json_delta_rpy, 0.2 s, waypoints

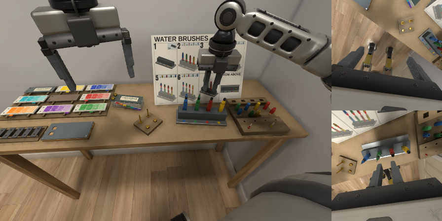R 409 -333 172, 0 0 -100, -45 -89 0, 22. L 403 -15 292, 0 0 -100, 0 -100 0, 110. Camera 115 -33 447, 65 -29 -71, -41 -91 0

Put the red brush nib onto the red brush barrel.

{"right": {"position": {"x": -32.4, "y": -32.1, "z": -16.4}, "rotation": {"roll": -0.1, "pitch": 0.2, "yaw": -1.2}}, "left": {"position": {"x": -0.2, "y": -0.3, "z": 0.1}}}
